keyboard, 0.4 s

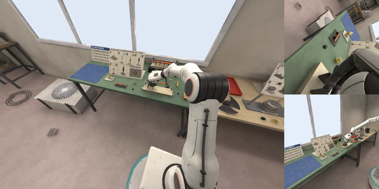R 111 641 702, 8 93 37, -97 -2 26, 0, tips 21 56 176, 33 76 177, 9 75 178, -14 61 79, -31 60 72. Base. Head 20 48. Camera 718, 0 75 67, 100 0 0

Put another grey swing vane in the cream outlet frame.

> z4 thumb 0 -10 3 index 0 6 1 middle 0 7 2
